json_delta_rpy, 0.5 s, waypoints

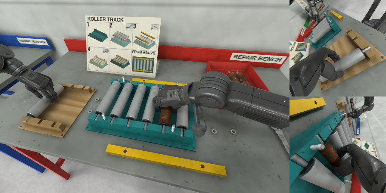R 521 16 52, 50 -1 -86, 2 100 0, 33, tips 15 23 124, 24 71 125, 6 71 125, -10 40 58, -21 40 53. L 487 550 31, 0 0 -100, 2 100 0, 33, tips 15 -20 124, 24 -68 126, 6 -68 125, -9 -40 60, -21 -40 54. Base. Camera 162 20 459, 69 16 -71, 20 -98 -3

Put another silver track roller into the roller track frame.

{"right": {"position": {"x": -0.3, "y": 0.7, "z": 8.5}, "rotation": {"roll": 0.0, "pitch": 0.1, "yaw": 0.0}, "grip": 0.19, "thumb": {"thumb_x": 2.6, "thumb_y": 22.4, "thumb_z": -6.2}, "index": {"index_x": -1.8, "index_y": -12.4, "index_z": -3.0}, "middle": {"middle_x": -0.2, "middle_y": -12.3, "middle_z": -3.8}, "ring": {"ring_x": 0.0, "ring_y": 0.8, "ring_z": -1.1}, "little": {"little_x": 0.0, "little_y": 1.1, "little_z": -2.2}}, "left": {"position": {"x": -0.2, "y": 1.3, "z": 6.2}, "grip": 0.19, "thumb": {"thumb_x": 3.2, "thumb_y": -31.3, "thumb_z": -9.1}, "index": {"index_x": -2.0, "index_y": 19.1, "index_z": -6.0}, "middle": {"middle_x": -0.6, "middle_y": 15.0, "middle_z": -5.9}, "ring": {"ring_x": -0.5, "ring_y": -1.4, "ring_z": -2.8}, "little": {"little_x": -0.1, "little_y": -1.3, "little_z": -2.0}}}
